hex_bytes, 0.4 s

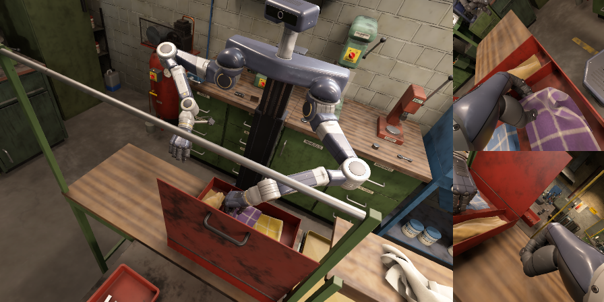R -77 727 718, -4 94 -34, -11 -34 -93, 0, tips 31 54 83, 19 36 119, 6 44 75, -10 41 66, -22 39 60. L 157 836 578, 7 100 -4, 89 -8 -45, 22, tips 15 -28 124, 23 -65 125, 7 -65 125, -10 -40 66, -21 -39 59. Base. Camera 873, 10 66 74, 99 -15 0

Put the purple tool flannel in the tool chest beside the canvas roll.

800800800800800800FFF8008008008008008008008008008008008008008008008007FB75482B80F7CDC598008008008007F1800800800800800800800800800800800800800
